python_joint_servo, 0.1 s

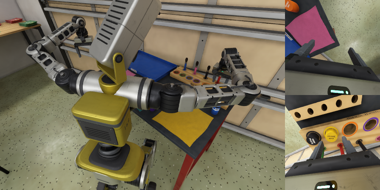R joints 80 71 -74 79 80 -88 36, 485 -497 98, 15 -8 -98, 48 88 0, 60. L joints 112 67 -91 93 -80 108 -132, 426 384 222, 0 0 -100, -36 93 0, 110. Torso joints 255. Base. Camera -349 -238 648, 72 22 -66, 27 -96 -3
right.servo_j([1.404, 1.231, -1.292, 1.373, 1.388, -1.535, 0.628])
right.gripper.move(0.060)
left.servo_j([1.954, 1.177, -1.597, 1.617, -1.403, 1.887, -2.305])
left.gripper.move(0.110)
torso.move(0.255)
base.move(0.000, 0.000, 0.000)

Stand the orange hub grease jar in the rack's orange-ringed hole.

right.servo_j([1.445, 1.210, -1.267, 1.456, 1.390, -1.616, 0.700])
